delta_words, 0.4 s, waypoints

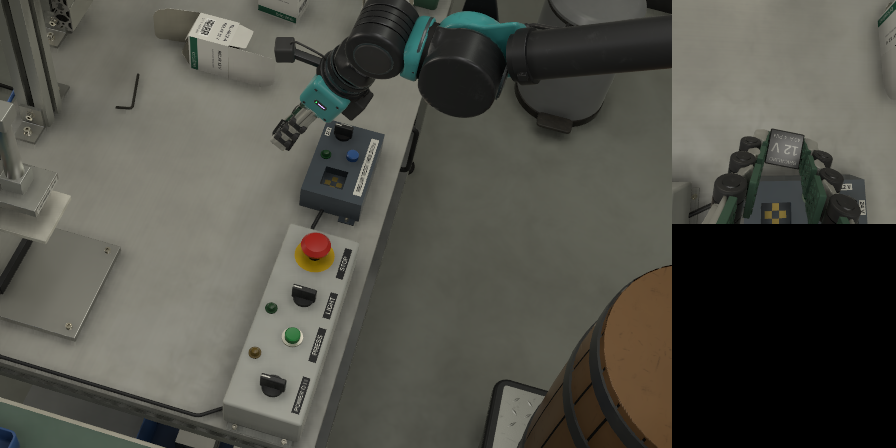R 28 1002 862, -38 90 20, 45 0 89, 27. Camera 1121, 7 82 57, 100 -9 0

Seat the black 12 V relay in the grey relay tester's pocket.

R right 70 down 15 near 20 ccw 10 close 27
